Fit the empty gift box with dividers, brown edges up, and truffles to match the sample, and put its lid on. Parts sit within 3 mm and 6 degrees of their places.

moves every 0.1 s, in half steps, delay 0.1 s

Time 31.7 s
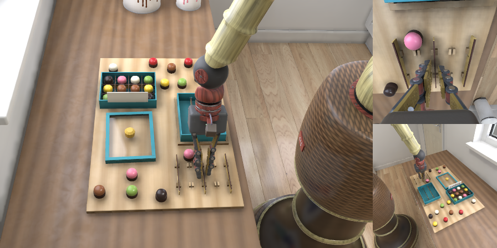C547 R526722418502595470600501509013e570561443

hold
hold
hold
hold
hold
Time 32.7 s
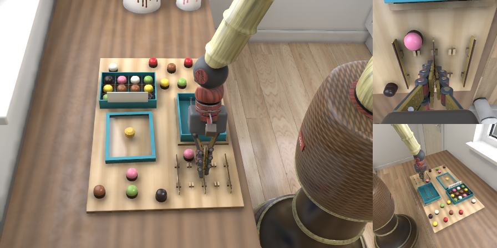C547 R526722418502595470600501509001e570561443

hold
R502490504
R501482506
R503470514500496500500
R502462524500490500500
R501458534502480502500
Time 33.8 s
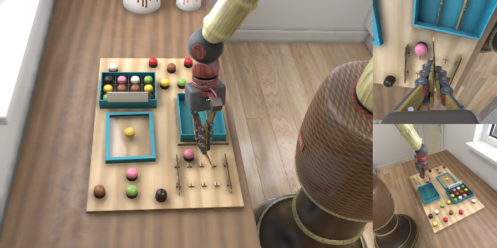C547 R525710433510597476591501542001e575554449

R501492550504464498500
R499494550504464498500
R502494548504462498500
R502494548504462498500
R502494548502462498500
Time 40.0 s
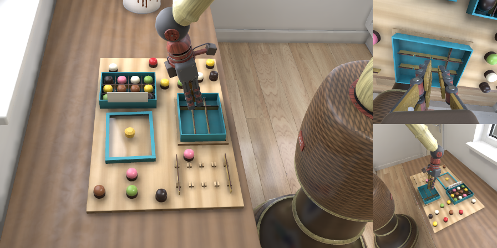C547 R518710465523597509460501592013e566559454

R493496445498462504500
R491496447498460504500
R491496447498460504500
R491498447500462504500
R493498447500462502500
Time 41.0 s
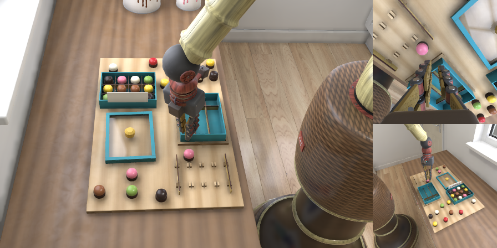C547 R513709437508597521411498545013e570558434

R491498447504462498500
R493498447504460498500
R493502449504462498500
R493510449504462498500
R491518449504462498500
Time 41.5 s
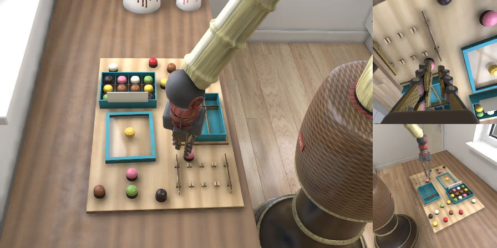C547 R511711423501596527401498512013e570560424

R492522453504466498500
R495518465504474498500
R498510478502482498500
R499502490
hold
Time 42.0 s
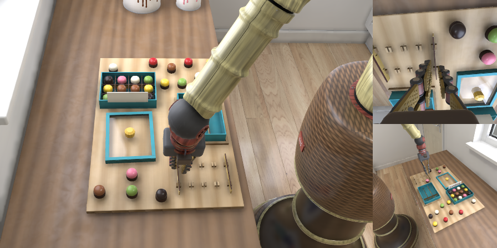C547 R510715414497595531400500491013e569564417

R502496502500500502500
hold
hold
R502504500
R502512502
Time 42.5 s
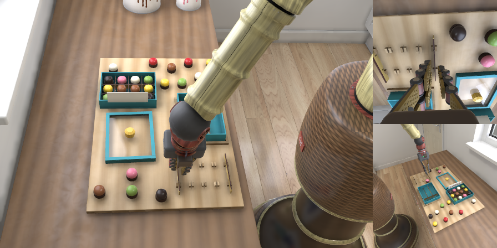C547 R509715414496595531400499491013e569564417

R501522506
R499524510
R501522510
R503516508
R504506504
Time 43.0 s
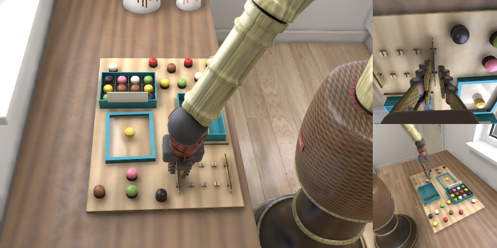C547 R509721415497595531400499491013e566568417

R502500502
hold
R502496502500500500487
hold
hold
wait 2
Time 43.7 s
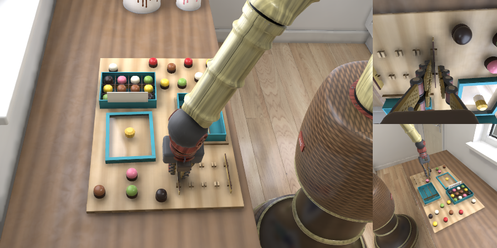C547 R509722416497595531400499491008e566568417

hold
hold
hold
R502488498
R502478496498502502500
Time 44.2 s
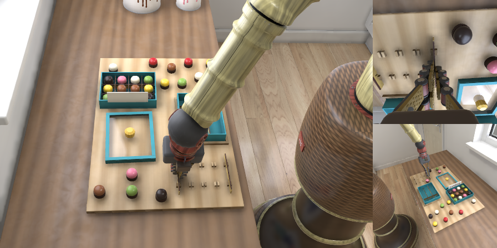C547 R509722415497595531400499491001e566568417

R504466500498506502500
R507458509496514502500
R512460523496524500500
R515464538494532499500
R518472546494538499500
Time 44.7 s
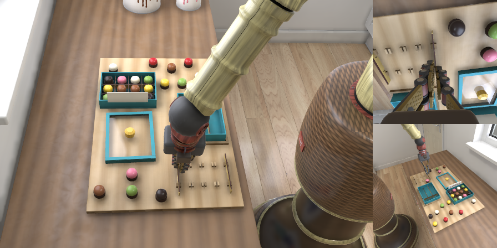C547 R511714418499596528400498503000e569562421

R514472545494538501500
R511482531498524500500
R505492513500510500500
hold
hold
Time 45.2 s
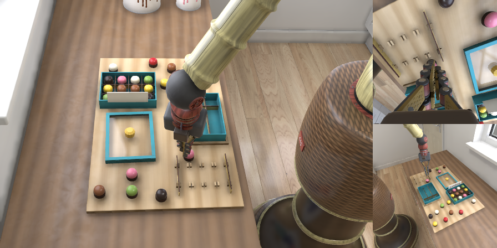C547 R513710425505597525403498525000e570559426

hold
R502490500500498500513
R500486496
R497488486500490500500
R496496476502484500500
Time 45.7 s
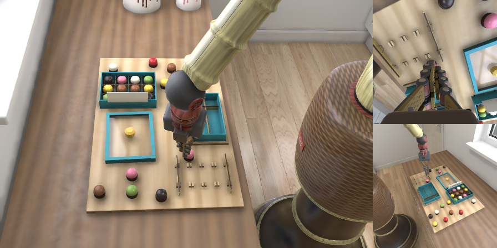C547 R512709423504597525402499522000e571558425

R493508469504476500500
R493520467504472500500
R493524467504470498500
R493522469504472498500
R494516477504480500500
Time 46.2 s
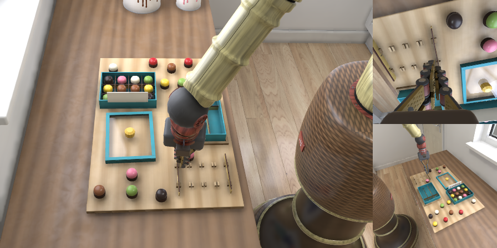C547 R510713416499596529400499501000e569563418

R499510486502486500500
R501502494
hold
hold
hold
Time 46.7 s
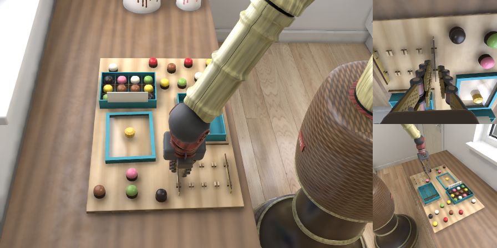C547 R510715413497595530400499492013e569564416

R502504504
R501512506
R503520510
R501524510
R503522510
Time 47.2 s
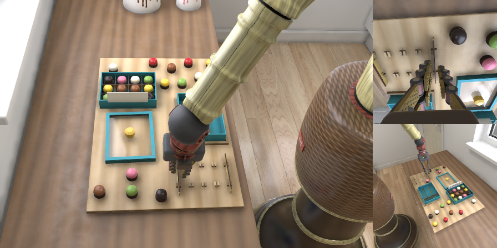C547 R509719414497595530400499492013e567567416

R503516508
R502506504
R502500502
hold
R502496502500498500487
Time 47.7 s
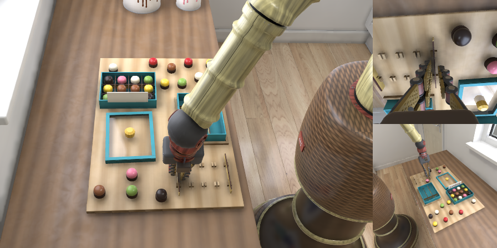C547 R509722415497595530400499493013e566568416

hold
hold
hold
hold
hold
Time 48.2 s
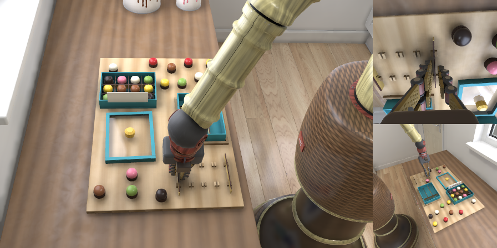C547 R509722415497595530400499492005e566568416

hold
hold
hold
hold
hold
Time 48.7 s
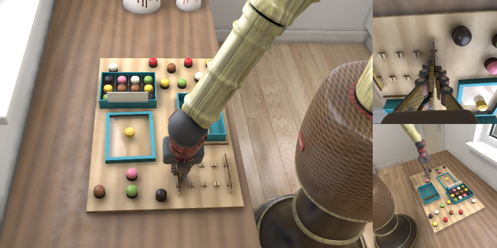C547 R509722415497595530400499492001e566568416

hold
R502488498
R502478496500502502500
R504466500498506502500
R507460509496514502500
R512460525494524499500
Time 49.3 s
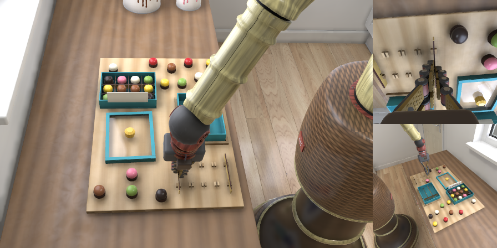C547 R510716415498596529400498498001e568564418

R515466538494532499500
R516472546494536499500
R516476548496538500500
R516482548496540500500
R518488548496540500500
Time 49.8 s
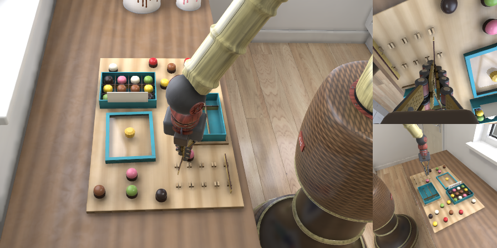C547 R513710425506597524404499527001e570559427

R515492550498540498500
R515494550498538498500
R516494548498538498500
R518492548498538498500
R518492548500540496500
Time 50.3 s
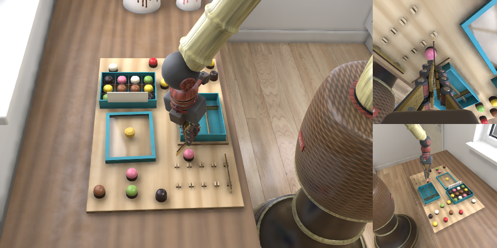C547 R517709439516597517421502561001e569558436

R515494550502540496500
R515496550502540496500
R515494550502538496500
R516494548503538494500
R516494548503538494500
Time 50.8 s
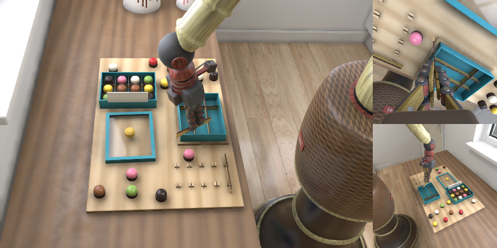C547 R520708450524596512444503583001e567558445

R516494548505538494500
R516494548505538494500
R518494548505538492500
R518496548507538493500
R514500545507534493500
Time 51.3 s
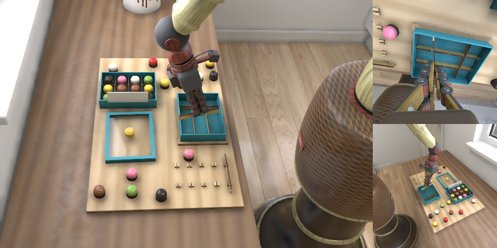C547 R523708462533594506475502597001e566560453

R512504539507530495500
R510508527505520494500
R507512515502510498500
R504508504
hold
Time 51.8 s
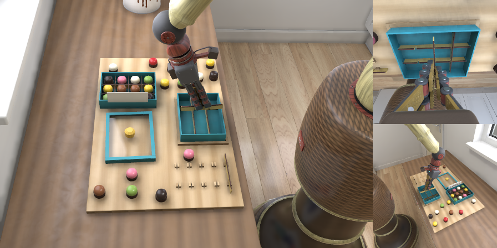C547 R525711468537593503491500600001e563563458

R502496500500500500500
hold
hold
R500502500
R500506500
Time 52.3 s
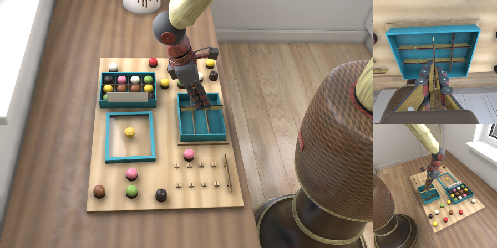C547 R524711468537593503491500600001e563563458

R500510500
R500510500
R500510500
R500508500500500502500
R504508500499500508500
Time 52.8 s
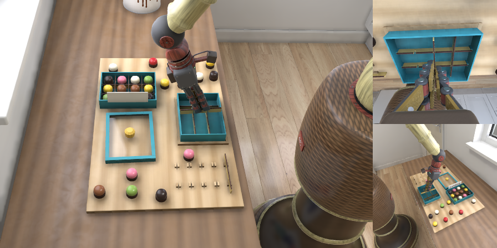C547 R524714468537593503491500600001e561565458

R506508501499500512500
R506508501499500510500
R502508500499500506500
R502506502
R502504502
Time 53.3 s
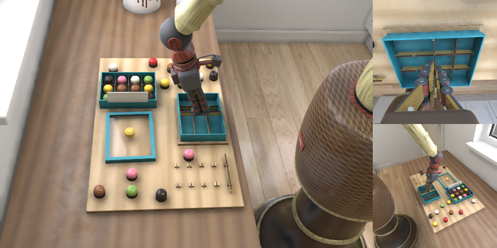C547 R524717468531595503491500600001e563564458

R502504502
R502504500
hold
hold
hold
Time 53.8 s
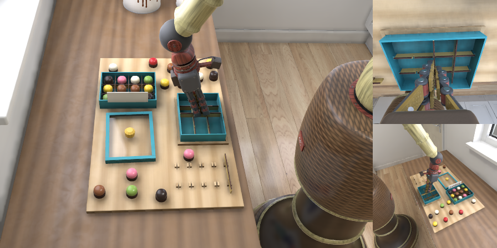C547 R524718468531595503491500600001e562565459

R502506500
R502512500
R502514500
R500510500500500502510
R502504500500500502503
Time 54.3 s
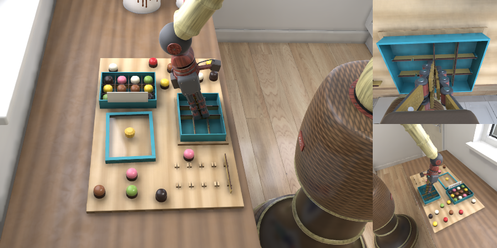C547 R524721468530595503491500600001e561567459

hold
R502498500
hold
hold
hold
